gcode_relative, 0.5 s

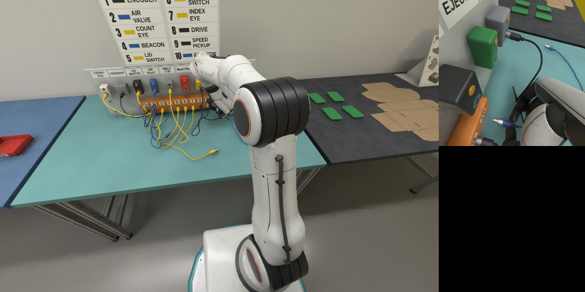R 715 69 887, 36 30 -88, -14 -92 -37, 0, tips 24 50 155, 26 79 157, 9 64 89, -15 61 79, -31 59 72. Base. Head -8 49. Camera 19 146 1407, 65 -9 -75, -14 -99 0

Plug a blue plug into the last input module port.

G91 G1 X5.8 Y-0.3 Z-0.2 A0.0 B0.0 C0.0 S0.2
